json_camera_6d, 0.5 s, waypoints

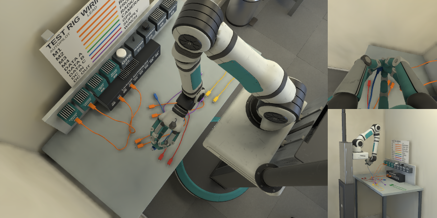R -30 139 1048, -56 81 16, -44 -46 77, 6, tips 0 -9 142, 8 -2 142, 6 8 142, -3 14 144, -12 -10 144. Base. Camera 2126, 2 -29 -96
{"arm": {"position": [-0.030, 0.139, 1.048], "rotation": [-0.697, -0.364, -0.618, -0.445, -0.456, 0.771], "gripper": 0.006, "thumb": [0.000, -0.009, 0.142], "index": [0.008, -0.002, 0.142], "middle": [0.006, 0.008, 0.142], "ring": [-0.003, 0.014, 0.144], "little": [-0.012, -0.010, 0.144]}, "base": [0.000, 0.000, 0.000]}

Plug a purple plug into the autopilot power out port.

{"arm": {"position": [-0.104, 0.251, 1.176], "rotation": [-0.670, -0.055, -0.741, -0.474, -0.737, 0.482], "gripper": 0.000, "thumb": [0.000, 0.002, 0.135], "index": [-0.008, 0.003, 0.130], "middle": [-0.005, -0.006, 0.130], "ring": [0.006, -0.009, 0.128], "little": [0.008, 0.003, 0.128]}, "base": [0.000, 0.000, 0.000]}
